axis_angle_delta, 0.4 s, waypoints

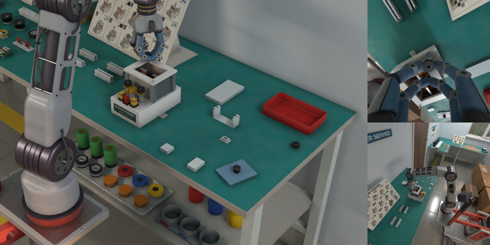R 806 73 154, -3 -6 -100, 88 -47 0, 18, tips 19 -17 147, 18 17 147, -18 6 143, -18 -5 143. Base. Camera -389 -1053 1100, 62 51 -59, 64 -76 2

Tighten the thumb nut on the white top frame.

position: -0.5 0.3 0.0; rotation: 0.00 0.00 -1.00 19.6; gripper: 0.3; thumb: 0.0 2.0 -0.9; index: -0.1 -2.7 -1.2; middle: 0.0 -1.3 -0.7; ring: 0.0 1.3 -0.7
base: 0.0 0.0 0.0
